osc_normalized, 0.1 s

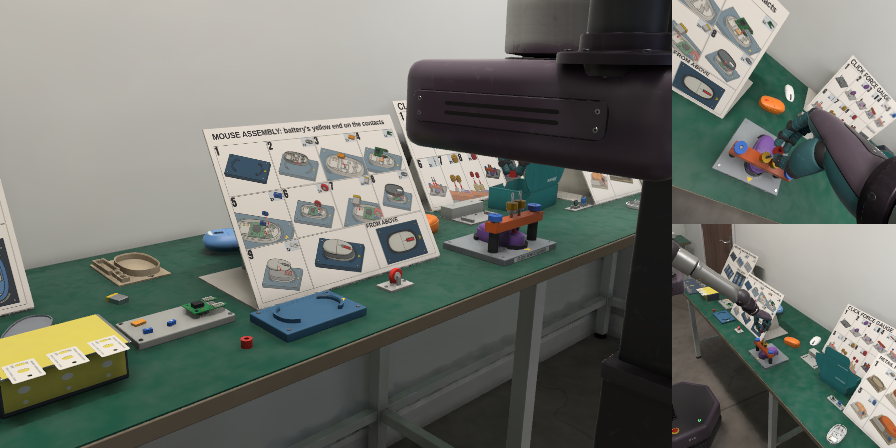R 401 -430 974, -1 0 -100, 100 -4 -1, 7, tips 15 35 124, 24 58 125, 6 55 126, -10 43 56, -21 42 51. Base. Camera -277 608 1187, 73 -63 -27, -65 -76 1

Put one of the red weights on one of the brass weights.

[0.000, -0.013, -0.025, -0.003, -0.003, 0.009, 1.00, 0.000, 0.000, 0.000, 0.000, 0.000, 0.000, 0.000, 0.000, 0.000, 0.000, 0.000, 0.000, 0.000, 0.000, 0.000, 0.000, 0.000, 0.000]
